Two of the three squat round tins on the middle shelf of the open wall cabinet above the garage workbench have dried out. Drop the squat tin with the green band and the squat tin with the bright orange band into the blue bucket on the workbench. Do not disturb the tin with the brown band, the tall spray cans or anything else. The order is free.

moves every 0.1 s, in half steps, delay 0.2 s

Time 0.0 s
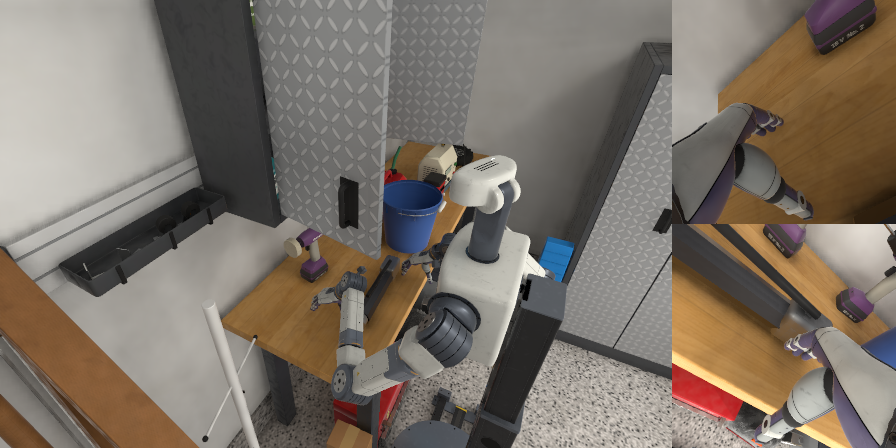C534 R574764537500600500414500551096t515488623i521606624m504606625r487607622l472604602e668732491 L485764495500600500586500449096t515512623i521394624m504394625r487393622l472396602e502738401

hold
R513490505499498504500 L493496489498504502500
R534476515501494512500 L486492474497512507500
R549454528501488522500 L490484447494520512500
R550434540501486531500e554436477 L509476420491526514500
R531418544500486537500e516484470 L531472401489530517500
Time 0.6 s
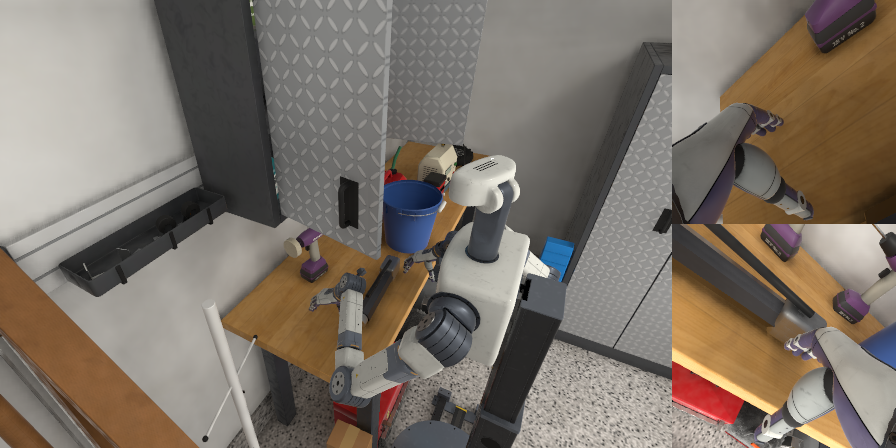C534 R577762539495600500413496548096t515488623i521606624m504606625r487607622l472604602e671729490 L483763492497600499584502446096t515512623i521394624m504394625r487393622l472396602e501738399

R506414544501486543500e484522475 L545470391487532517500
R469414536503488542500e473536506 L548476403487532515500
R438418533503490542500 L542478423489530513500
R414420530503496538500 L531484448490524510500
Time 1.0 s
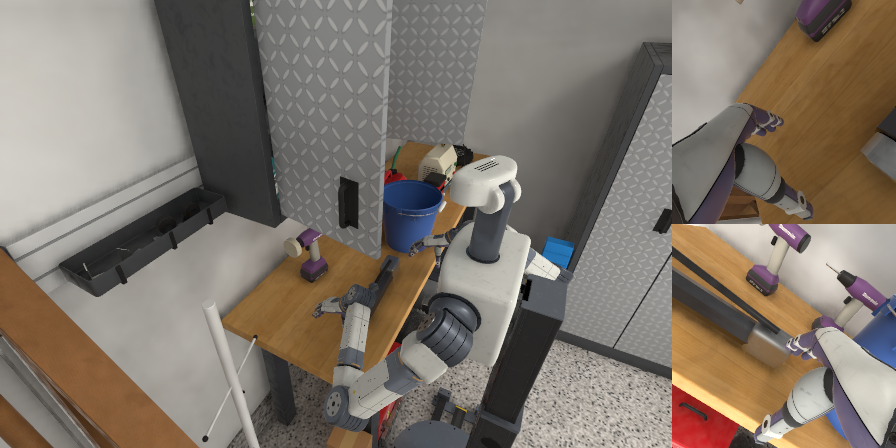C534 R581747546472596499412474540096t515488623i521606624m504606625r487607622l472604602e677723485 L488758473485599494571506430096t515512623i521394624m504394625r487393622l472396602e497736383

R406426527502500536500 L518488469492518508500
R401432524503504532500e451534566 L509494484
R396438521503508530500e441538565
R393442524502514528500 L502500498498502500500
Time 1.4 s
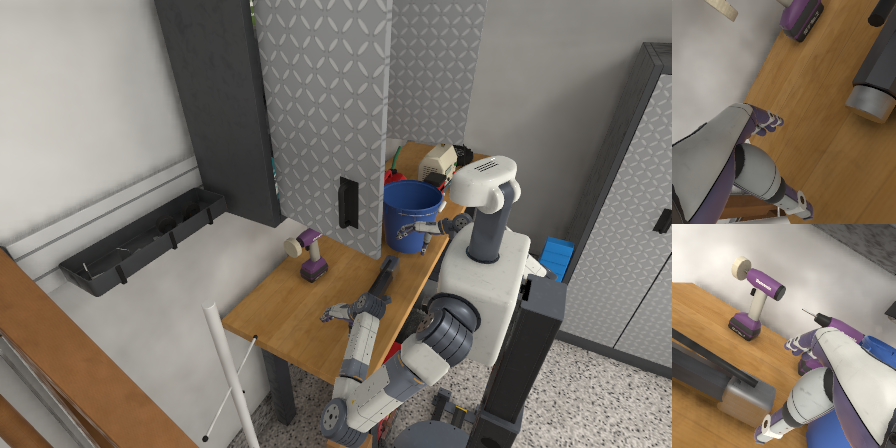C534 R565732552449586500420453537096t515488623i521606624m504606625r487607622l472604602e670730494 L494755464477597491560507420096t515512623i521394624m504394625r487393622l472396602e495733372

R390444529500518529500 L500500500
R394444538498524527500 L498500500500500500500
R402444547493530524500
R418446553490536521500e347562512
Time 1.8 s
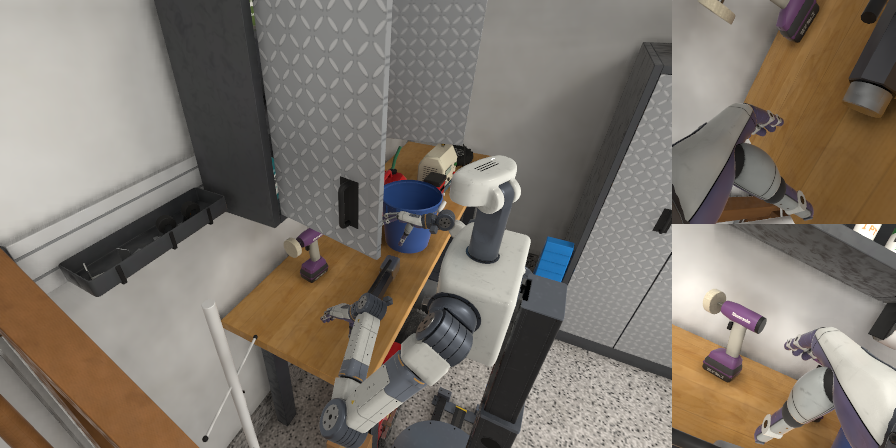C534 R545720557435576506433439543096t515488623i521606624m504606625r487607622l472604602e656738507 L494755463477597491558506419096t515512623i521394624m504394625r487393622l472396602e495733372

R438450553490540519500e350550499
R455454553487540517500e360538491
R467456555485540516500
R477454554485540516500
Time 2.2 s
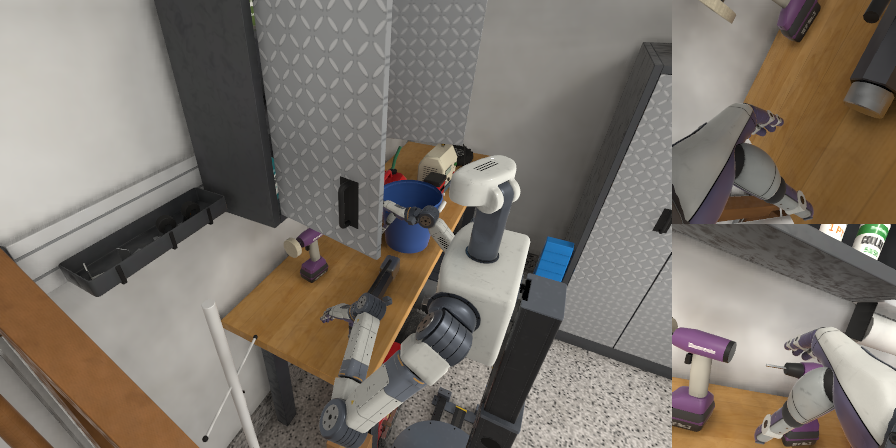C534 R530710567428567517454434559096t515488623i521606624m504606625r487607622l472604602e629749511 L494755463477597491559506419096t515512623i521394624m504394625r487393622l472396602e495733371

R485454551485540516500e388502497
R492448545485540516500e410492512
R497442540485538516500e424484525
R504434534486538518500e439476538
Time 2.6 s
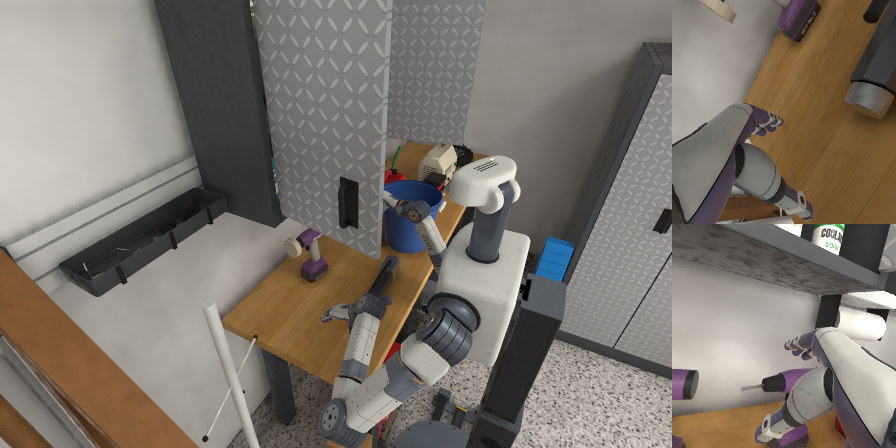C534 R526701577427562529477438575096t515488623i521606624m504606625r487607622l472604602e607752510 L494755463477597491559506419096t515512623i521394624m504394625r487393622l472396602e495733371

R511430530488538519500e442472542
R518420525490538521500e432470536
R522410514491536523500e424462538
R528400504491534525500e429452547
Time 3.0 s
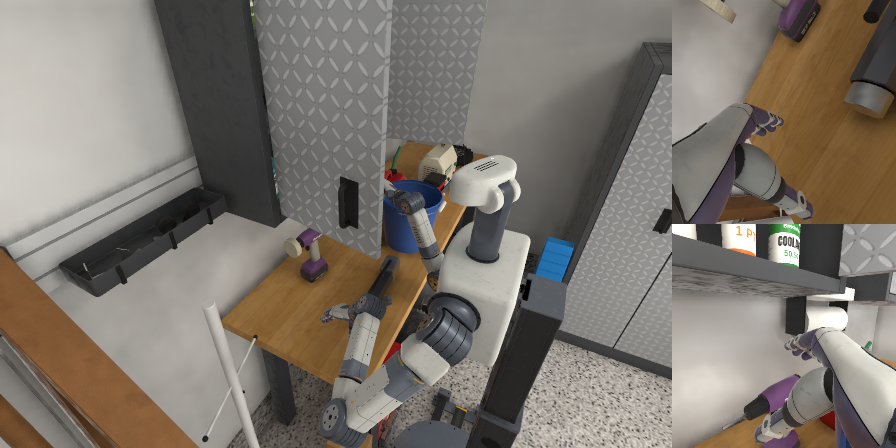C534 R527689584429556542504444583096t515488623i521606624m504606625r487607622l472604602e594748516 L494755463477597491559506419096t515512623i521394624m504394625r487393622l472396602e495733371

R534394498493534524500e429444551
R542390495495534524500e421436549
R543386490497532523500e414426544
R543386490497530523500e418418543
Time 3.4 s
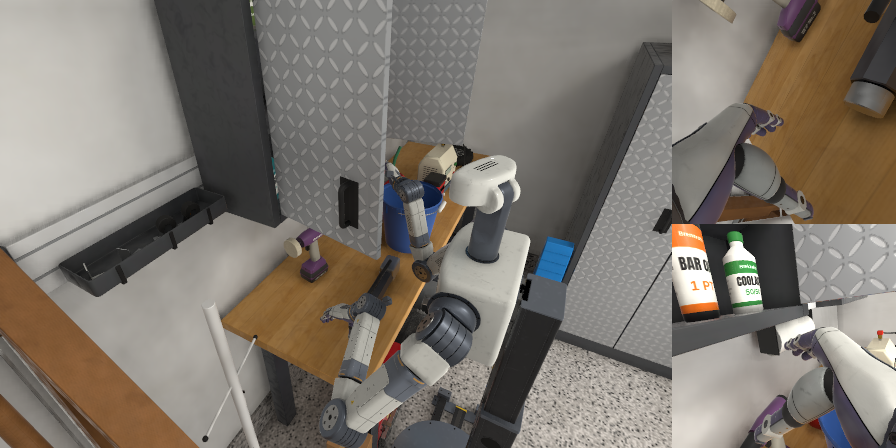C534 R532669586431548555531451581096t515488623i521606624m504606625r487607622l472604602e580740524 L494755463477597491559506419096t515512623i521394624m504394625r487393622l472396602e495733371

R544388494499526523500e430412543
R549388497501524520500e430406534
R553382498502522520500e434396533
R554382496504520518500e444390535
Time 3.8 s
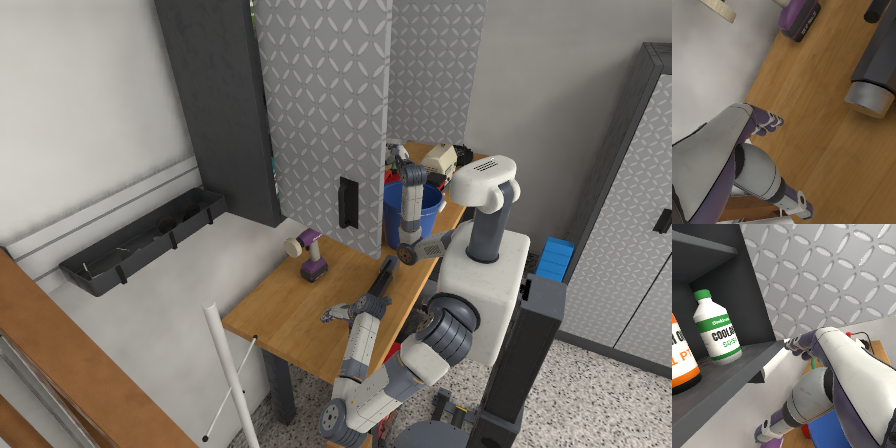C534 R541648584436538567553458574096t515488623i521606624m504606625r487607622l472604602e565725532 L493755463477597491559506419096t515512623i521394624m504394625r487393622l472396602e495733371

R556382495504520516500e457388534
R561388498505520515500e453390517
R564390500505518515500e460390513
R566394501505516513500e478392519
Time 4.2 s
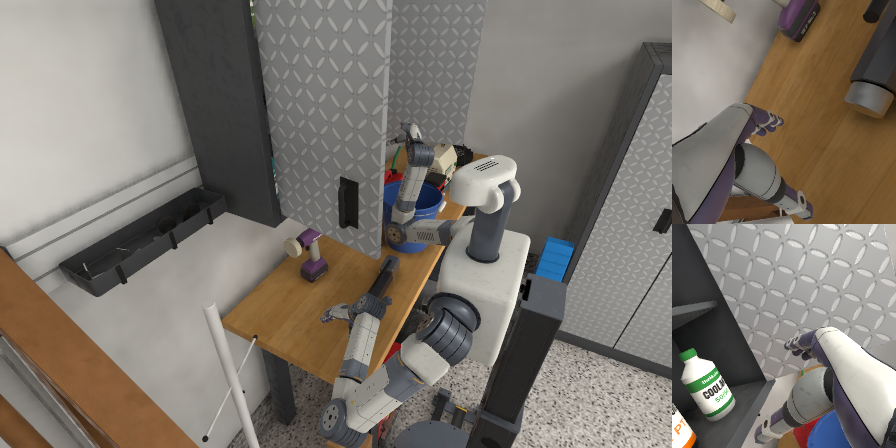C534 R552626584442530576567464565096t515488623i521606624m504606625r487607622l472604602e555705539 L494755463477597491559506419096t515512623i521394624m504394625r487393622l472396602e495733371

R569392505505516511500e488386519
R573394504504516509500
R572398502504516509500
R570400494502514508500
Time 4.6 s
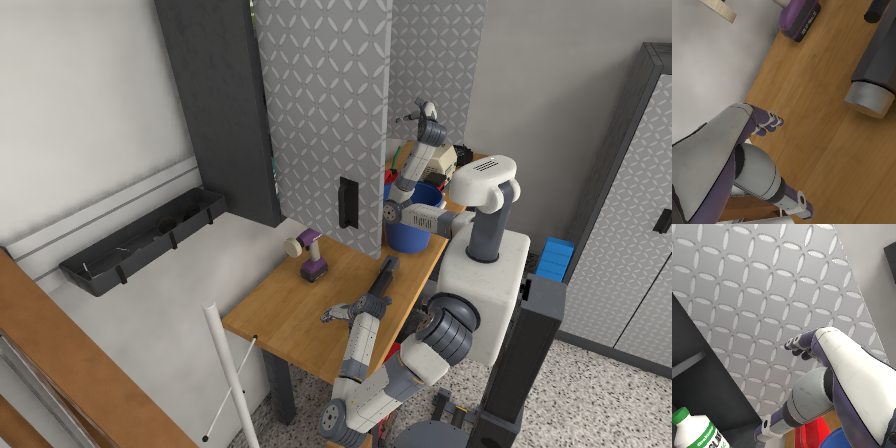C534 R564605585448523582576468557096t515488623i521606624m504606625r487607622l472604602e549684542 L494755463477597491559506419096t515512623i521394624m504394625r487393622l472396602e495733371

R570404492502514508500
R566410491501512506500
R562418492499512504500
R552432494498510502500
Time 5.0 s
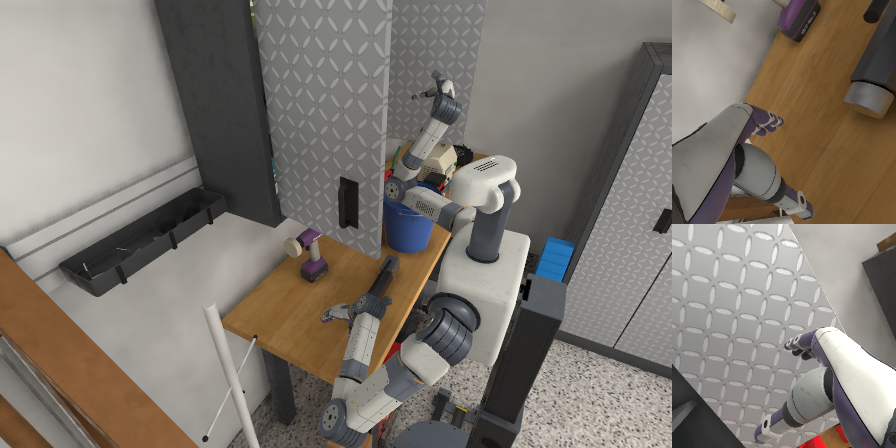C534 R578586584455520587582471549096t515488623i521606624m504606625r487607622l472604602e551663545 L494755463477597491559506419096t515512623i521394624m504394625r487393622l472396602e495733371

R542448497498508500500e528444504
R524470499e520468506
R511486502500502500500
hold
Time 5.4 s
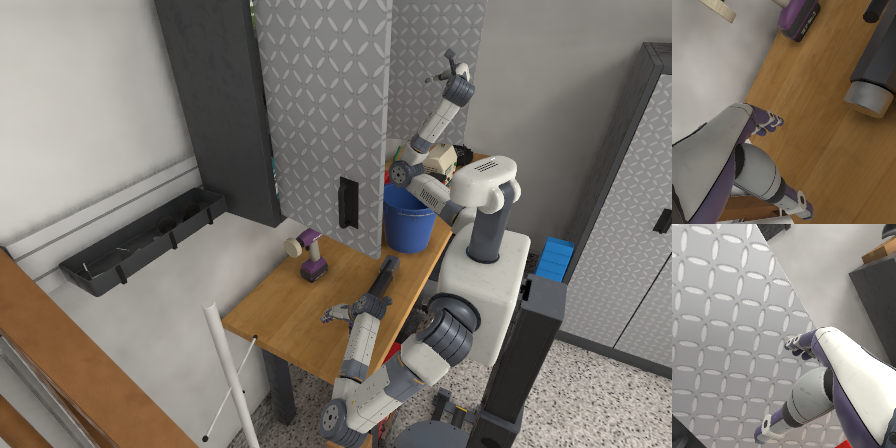C534 R588574583460521589585473544096t515488623i521606624m504606625r487607622l472604602e556648545 L494755463477597491559506419096t515512623i521394624m504394625r487393622l472396602e495733371

L500502500
hold
B500500501
B500499508
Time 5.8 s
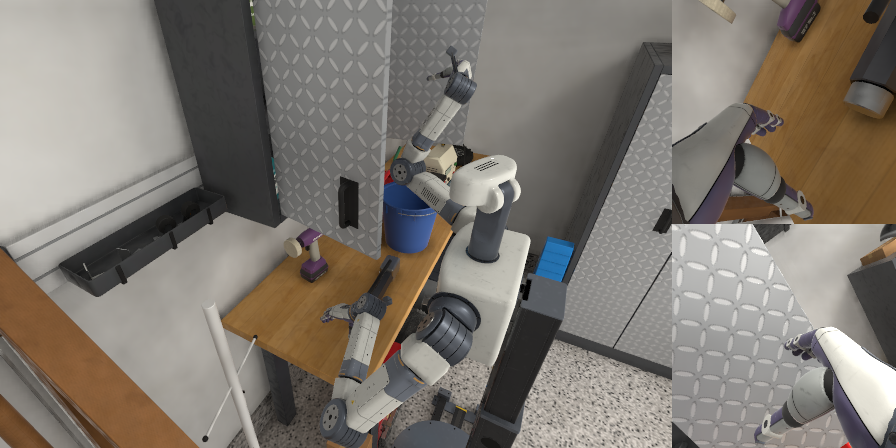C534 R588573584461521590586473544096t515488623i521606624m504606625r487607622l472604602e557646546 L494755463477597491559506419096t515512623i521394624m504394625r487393622l472396602e495733371

B500497520
B500494535
R498500498 B500492548
B499490559
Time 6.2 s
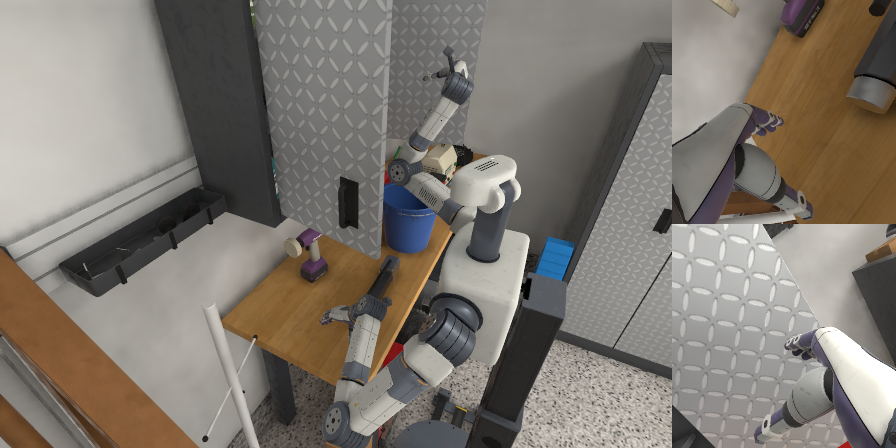C534 R585573584458521589585473546096t515488623i521606624m504606625r487607622l472604602e554646545 L493755461477597490561506421096t515512623i521394624m504394625r487393622l472396602e497733369

B499489568
B499488574
B498487579
B496487579
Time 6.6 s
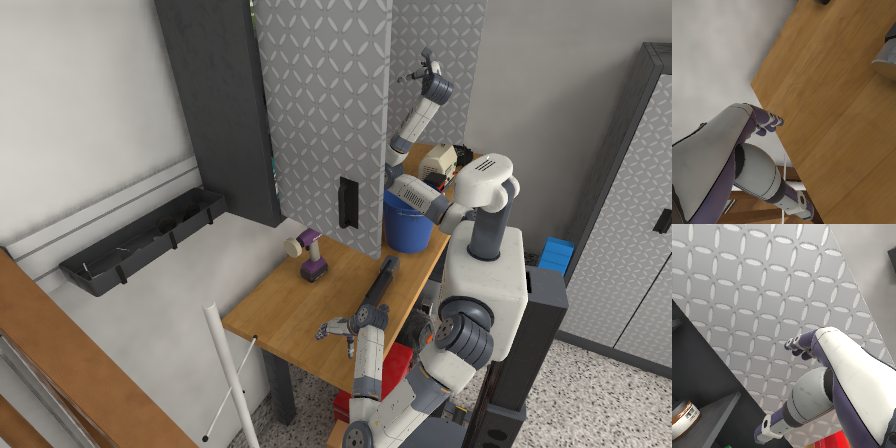C534 R558573583443521579575473561096t515488623i521606624m504606625r487607622l472604602e538646540 L491755445479597486574506434096t515512623i521394624m504394625r487393622l472396602e509733358

B496488577
B496489573
B496490566
B496492557
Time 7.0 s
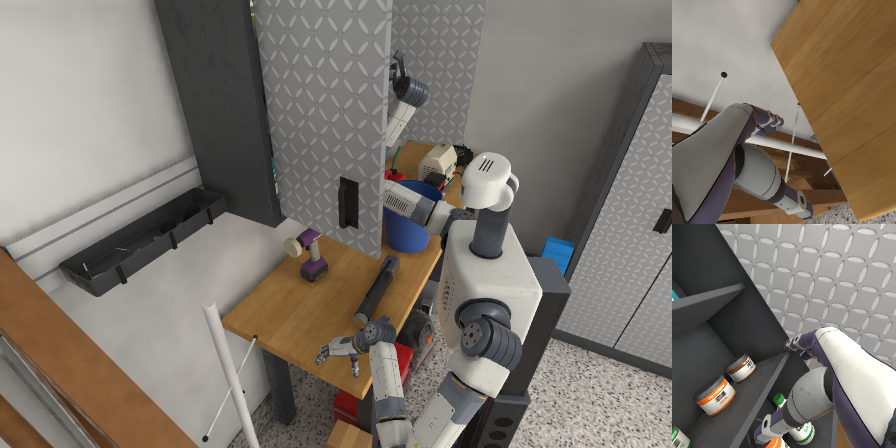C534 R528573574427521565559473576096t515488623i521606624m504606625r487607622l472604602e517646529 L493755426483597482587506452096t515512623i521394624m504394625r487393622l472396602e530733344

B496494545
B497496532
B499497517
hold
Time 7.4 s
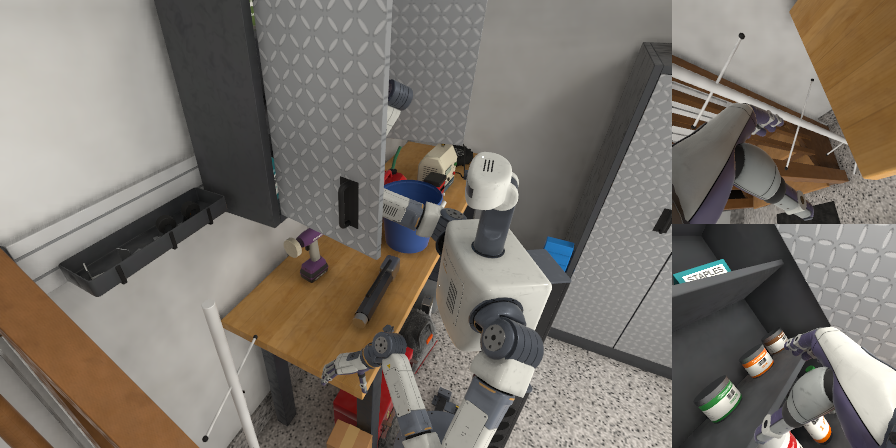C534 R510573565418521554548473583096t515488623i521606624m504606625r487607622l472604602e505646517 L497755413486597480593506465096t515512623i521394624m504394625r487393622l472396602e548733337

hold
hold
hold
hold
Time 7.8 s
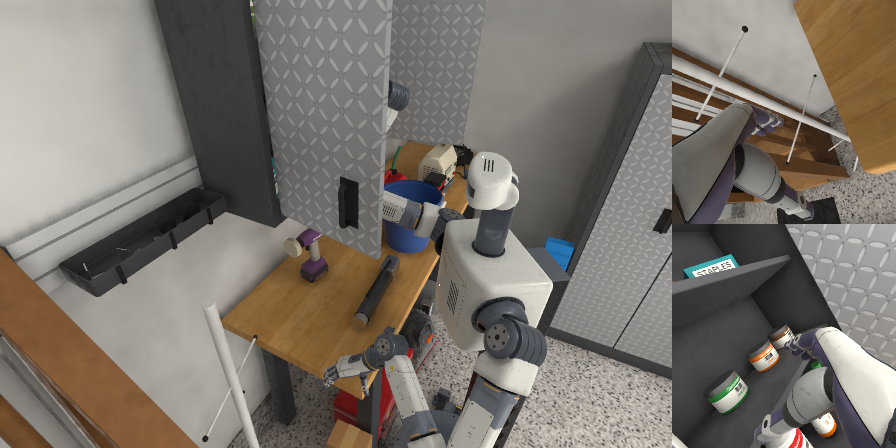C534 R507573564417521551545473585096t515488623i521606624m504606625r487607622l472604602e503646515 L498755411486597479594506467096t515512623i521394624m504394625r487393622l472396602e551733336

R484502512498500498500
R464504531493500497500
R440508551490498494500
R425508560488498494500
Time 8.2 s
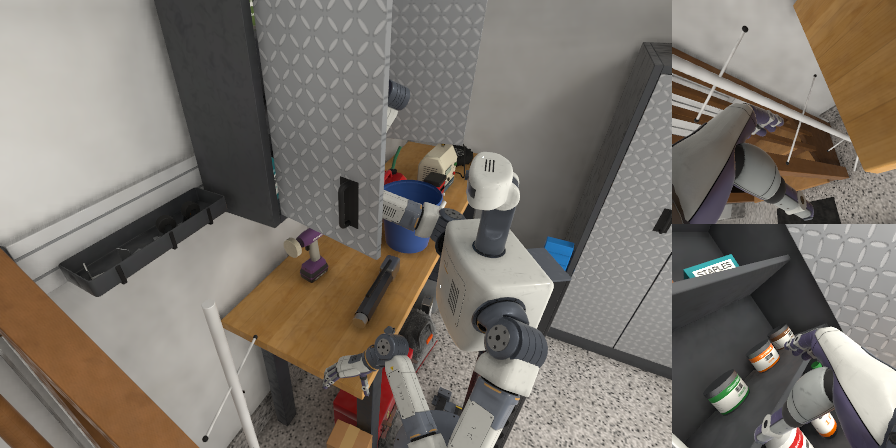C534 R506573564417522551545474585096t515488623i521606624m504606625r487607622l472604602e503646515 L498755411486597479594506467096t515512623i521394624m504394625r487393622l472396602e551733336

R420506563487498495500
R421504561487500495500
R430502553489500496500
R438504543491500496500
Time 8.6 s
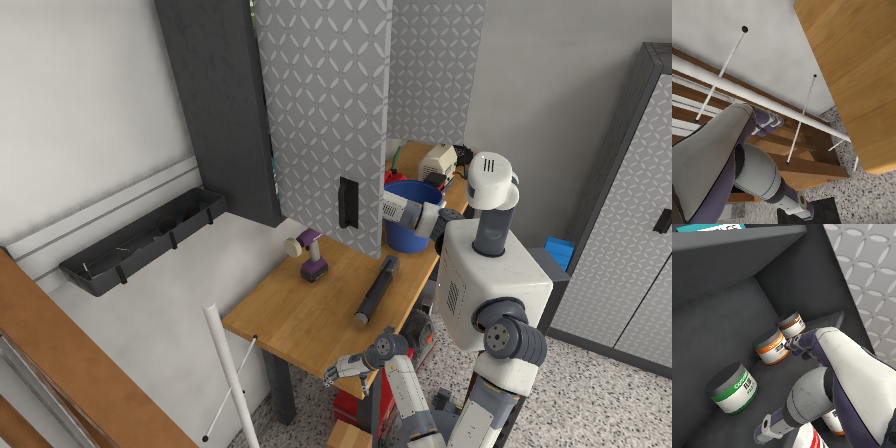C534 R492575575417529548543479588096t515488623i521606624m504606625r487607622l472604602e503647516 L498755411486597479594506467096t515512623i521394624m504394625r487393622l472396602e551733336

R452504531493500497500
R466504520
R482502510498500500500
hold
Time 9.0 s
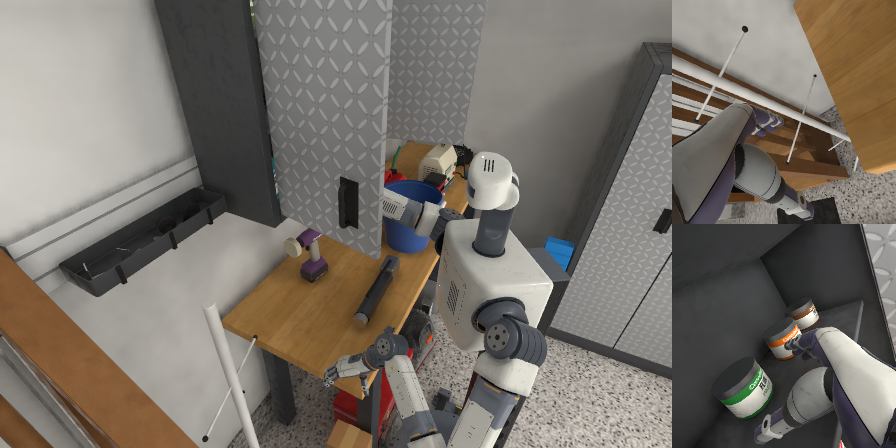C534 R481576583418534546543483589096t515488623i521606624m504606625r487607622l472604602e504645518 L498755411486597479594506467096t515512623i521394624m504394625r487393622l472396602e551733336

hold
hold
hold
R482500512
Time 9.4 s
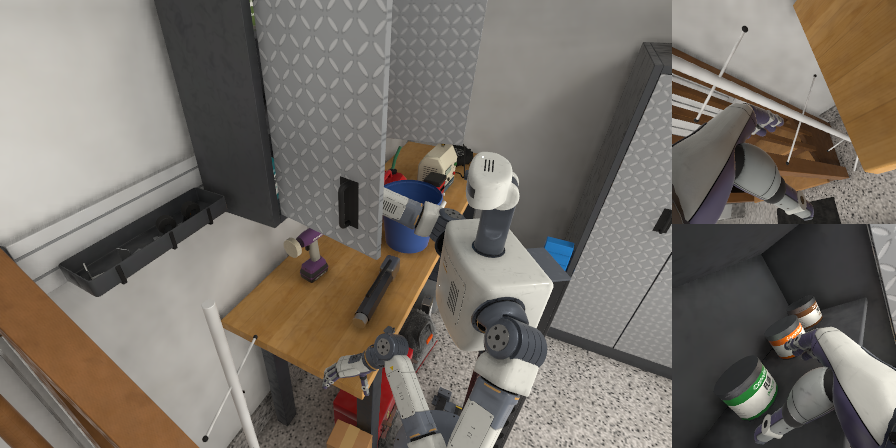C534 R479576584418534546543484589096t515488623i521606624m504606625r487607622l472604602e504645518 L498755411486597479594506467096t515512623i521394624m504394625r487393622l472396602e551733336

R466498524
R452502533500498498500
R446504535
R442506534
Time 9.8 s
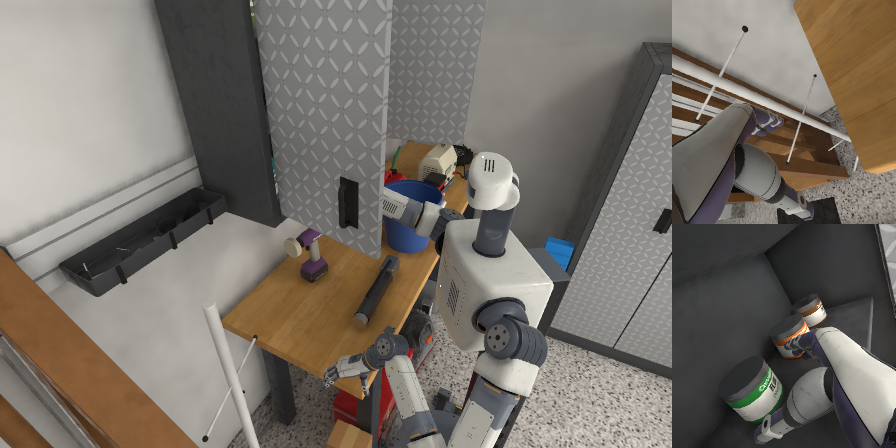C534 R476576586418534546543483589096t515488623i521606624m504606625r487607622l472604602e505644519 L498755411486597479594506467096t515512623i521394624m504394625r487393622l472396602e551733336

R443506529
R450504524
R463502519500498502500
R480500511
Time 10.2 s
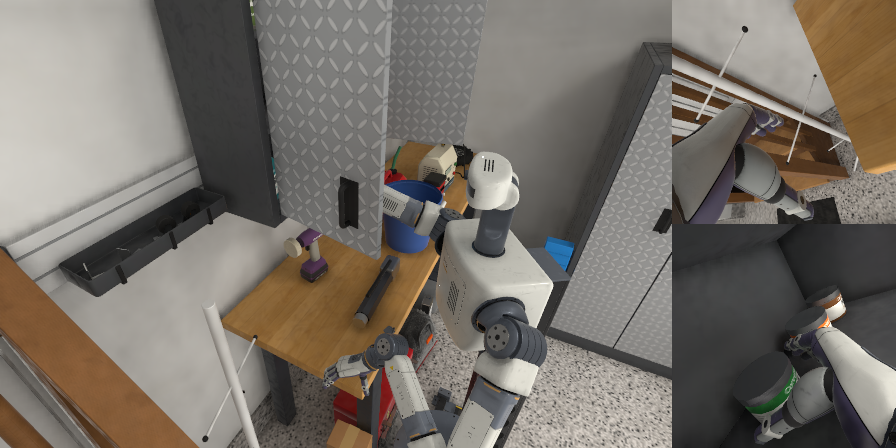C534 R465577593418535545542483589096t515488623i521606624m504606625r487607622l472604602e506643521 L498755411486597479594506467096t515512623i521394624m504394625r487393622l472396602e551733336

hold
hold
R500500498
hold
hold
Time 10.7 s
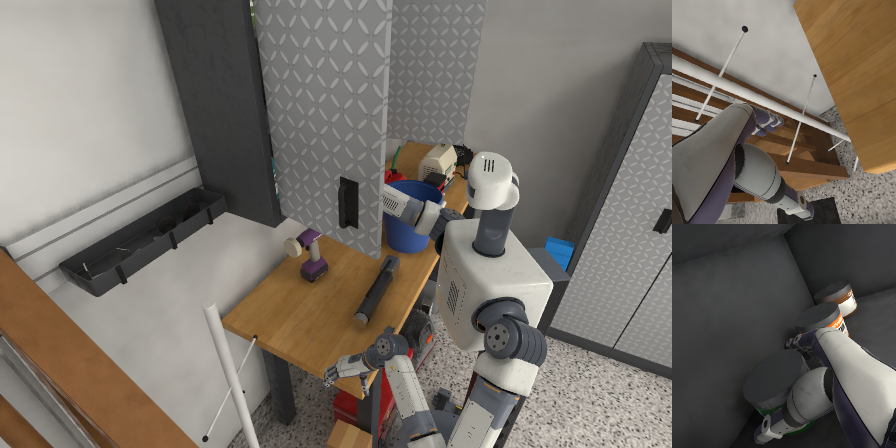C534 R461577595417534544541484590096t515488623i521606624m504606625r487607622l472604602e506642522 L498755411486597479594506467096t515512623i521394624m504394625r487393622l472396602e551733336

Rt500505501i500495501m500494500r500494500l500496502
Rt500511501i500488501m500488500r500488500l500491505
Rt500512501i500486501m500488500r500488500l500492504
Rt500513500i500488500m500488500r500488500l500494503
